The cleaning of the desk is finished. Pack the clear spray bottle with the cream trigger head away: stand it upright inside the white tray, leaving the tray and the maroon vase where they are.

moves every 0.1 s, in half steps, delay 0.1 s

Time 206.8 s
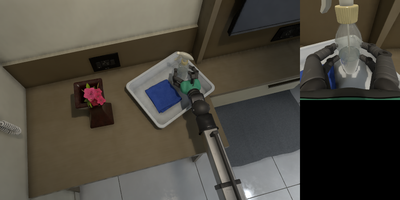C565 R540745404479529593597500522055t519463646i518534647m482533646r482463646e559727322

Rt500486500i500519499m500517500r500486500
Rt500482500i500522500m500521500r500482500
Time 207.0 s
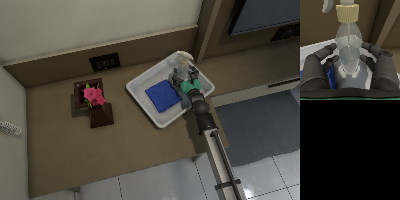C565 R540745404479529593597500522061t519460646i518537647m482536646r482460647e559727322

Rt500488500i500515500
hold
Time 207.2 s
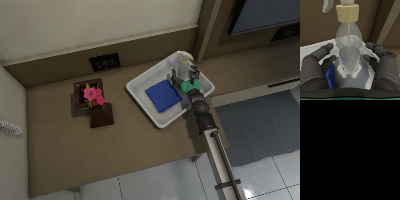C565 R540745404479529593597500522086t519448647i518551647m482549647r482450647e559727322

hold
hold
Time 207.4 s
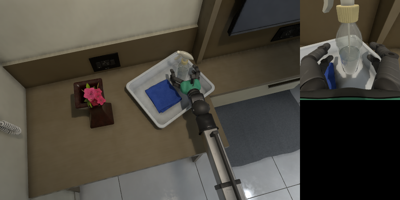C565 R540745404479529593597500522097t519443647i518557647m482556647r482443647e559727322

Rm500501500
hold
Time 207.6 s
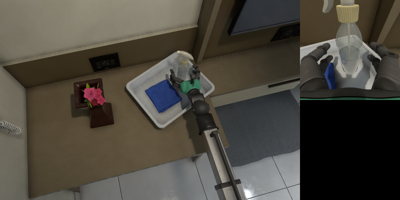C565 R540745404479529593597500522098t519443647i518557647m482557647r482443647e559727322

R501498492
R506494473504500502500
R509488453506500502500
